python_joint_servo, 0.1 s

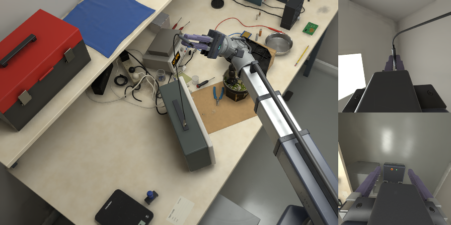R joints -19 110 123 0 -90 19, 650 34 422, 0 0 -100, 0 -100 0, 80. L joints 54 125 105 -130 -100 -23, 257 753 811, -71 31 63, -67 0 -75, 8. Torso joints 971. Camera -327 324 1580, 39 36 -85, 58 -81 -8
right.servo_j([-0.326, 0.110, 0.123, -0.001, -1.571, 0.326])
right.gripper.move(0.080)
left.servo_j([0.935, 0.125, 0.105, -2.271, -1.744, -0.410])
left.gripper.move(0.008)
torso.move(0.971)

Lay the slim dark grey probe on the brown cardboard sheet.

left.servo_j([0.843, 0.116, 0.096, -2.273, -1.744, -0.408])
left.gripper.move(0.000)
